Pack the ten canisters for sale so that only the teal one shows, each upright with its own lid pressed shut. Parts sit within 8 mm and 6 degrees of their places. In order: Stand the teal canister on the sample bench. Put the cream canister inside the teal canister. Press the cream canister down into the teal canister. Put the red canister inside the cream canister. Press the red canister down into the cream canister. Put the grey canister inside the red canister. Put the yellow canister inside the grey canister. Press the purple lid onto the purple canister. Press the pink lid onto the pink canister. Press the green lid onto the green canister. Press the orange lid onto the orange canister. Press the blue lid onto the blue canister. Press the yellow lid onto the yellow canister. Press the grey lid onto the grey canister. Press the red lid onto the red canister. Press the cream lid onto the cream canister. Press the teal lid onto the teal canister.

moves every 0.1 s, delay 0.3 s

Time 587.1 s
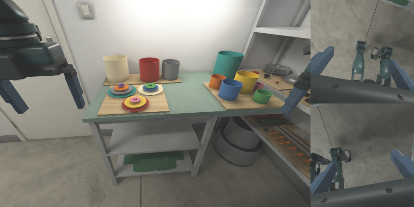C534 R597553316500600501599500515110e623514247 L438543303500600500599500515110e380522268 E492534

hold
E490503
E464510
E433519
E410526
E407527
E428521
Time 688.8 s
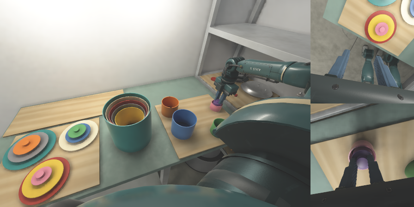C542 R583618380500600500531500405022e601541310 L383565266500600500582500558050e369527194 E465542

R500500500500500500504
hold
hold
hold
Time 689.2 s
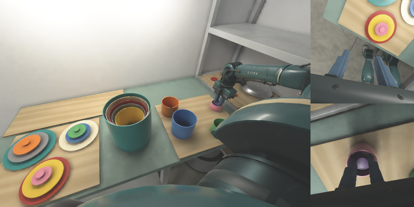C542 R583622380500600500531500405027e600542311 L383565266500600500582500558050e369527194 E465542

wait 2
R499485500
R495472500
R485468495500497500500
R473473489499493500500
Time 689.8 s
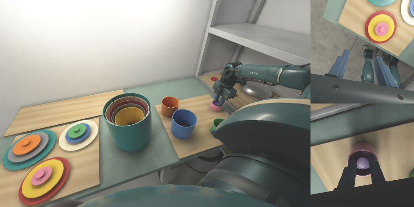C542 R583622380500600501531501405026e600541311 L383565266500600500582500558050e369527194 E465542

R463476483500491500500
R457477479500490500513
R455477478500490500500
R455477480499490500500
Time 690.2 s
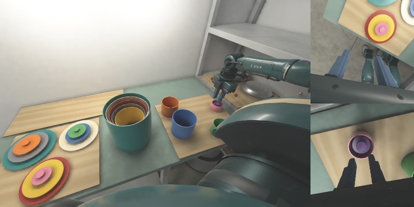C542 R577610378500600500535500406026e602539309 L383565266500600500582500558050e369527194 E465542

R453479480499489500500
R452479478499489500500
R452478476500489500500
R453477475500489500500
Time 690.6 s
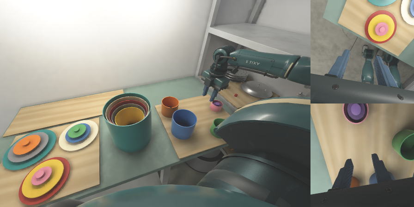C542 R559601369500600501548501412039e603538308 L383565266500600500582500558050e369527194 E465542

R454479477499490500500
R454481479499490500500e479506523
R454480479499489500500e476504525
R456479478499489500500e473502525
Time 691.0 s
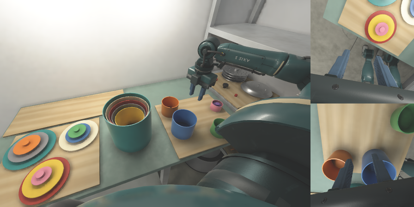C542 R539591359501600501562500421039e599540313 L383565266500600500582500558050e369527194 E465542

R464482481499492500500
R473487486500494500500
R486493493
hold
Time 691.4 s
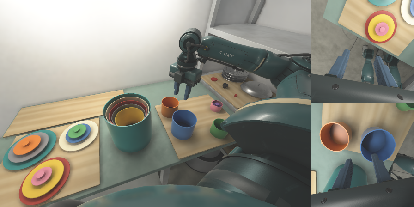C542 R520583350501600500573499432039e588543323 L383565266500600500582500558050e369527194 E465542

R500500500
hold
hold
hold
